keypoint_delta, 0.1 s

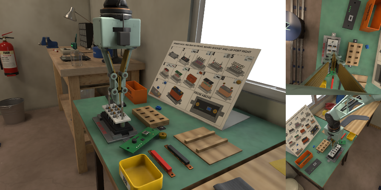R -76 218 580, 0 100 0, 88 0 48, 0. Camera 325, 1 34 94, 100 -2 0

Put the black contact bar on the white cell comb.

R506494496481500490518500510
